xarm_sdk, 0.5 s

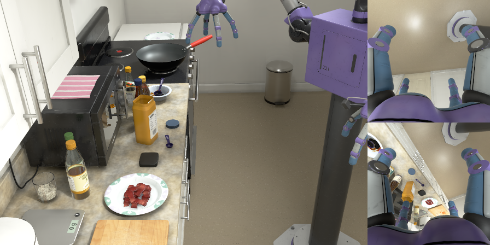R 424 -444 412, 4 9 -100, 37 92 10, 195, tips 0 -110 179, 109 0 179, 0 109 179, -109 0 179. L 444 406 289, 0 0 -100, 0 -100 0, 195, tips 0 110 179, 110 0 179, 0 -110 179, -110 0 179. Camera 1510 968 1036, -47 -72 -51, -82 56 -4
right.set_servo_cartesian([424.5, -444.5, 411.7, 174.5, 0.5, 158.2])
right.set_gripper_position(850)
right.move_thumb(0.0, -109.6, 178.9)
right.move_index(109.4, -0.1, 179.0)
right.move_middle(0.0, 109.4, 179.0)
right.move_ring(-109.4, -0.1, 179.0)
left.set_servo_cartesian([444.0, 405.7, 289.2, -180.0, 0.0, 0.0])
left.set_gripper_position(850)
left.move_thumb(0.0, 109.8, 178.8)
left.move_index(109.9, 0.0, 178.8)
left.move_middle(0.0, -109.9, 178.8)
left.move_ring(-109.9, 0.0, 178.8)

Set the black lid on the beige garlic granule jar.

right.set_servo_cartesian([464.6, -396.9, 378.2, 161.2, 5.6, 169.1])
left.set_servo_cartesian([443.9, 405.7, 289.3, -180.0, 0.0, 0.0])
